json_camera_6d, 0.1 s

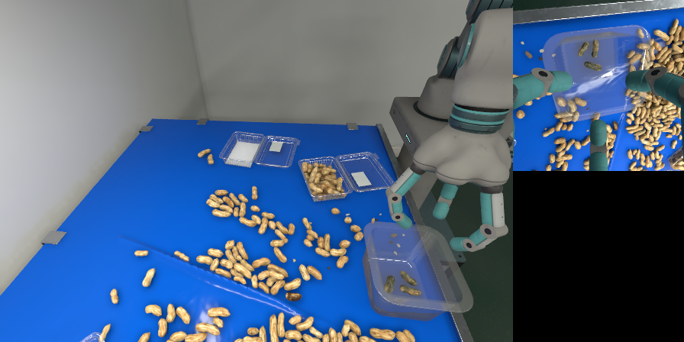R 315 93 447, 5 87 49, -68 39 -62, 68, tips 0 -43 176, 38 22 177, -38 22 176. Camera 1384, -5 -74 -67
{"arm": {"position": [0.315, 0.093, 0.447], "rotation": [0.728, 0.308, -0.612, -0.684, 0.386, -0.619], "gripper": 0.068, "thumb": [0.000, -0.043, 0.176], "index": [0.038, 0.022, 0.177], "middle": [-0.038, 0.022, 0.176]}}

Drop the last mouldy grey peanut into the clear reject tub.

{"arm": {"position": [0.326, 0.066, 0.447], "rotation": [0.728, 0.309, -0.612, -0.684, 0.391, -0.616], "gripper": 0.069, "thumb": [0.000, -0.044, 0.177], "index": [0.039, 0.022, 0.177], "middle": [-0.039, 0.022, 0.177]}}
